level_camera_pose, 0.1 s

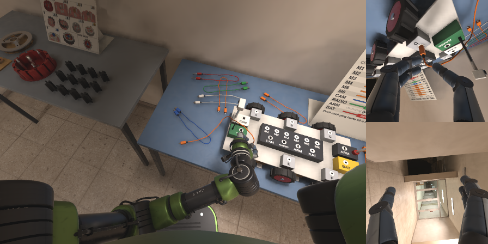R 907 376 32, 100 -3 7, -4 -100 0, 126, tips 0 -75 146, 12 74 147, -12 74 147. L 265 668 281, 53 70 48, -41 -28 86, 21, tips 0 19 145, 12 -19 146, -12 -19 146. Base. Head -1 60. Camera 1647, 0 87 50, 100 0 0
R727594258600497507496400500126t500500500i500500500m500500500 L566667320553570548459472586021t500500500i500500500m500500500 B500500500 E500500

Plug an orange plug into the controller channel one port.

L554660322541582539468473591027t500505500i500496500m500495500
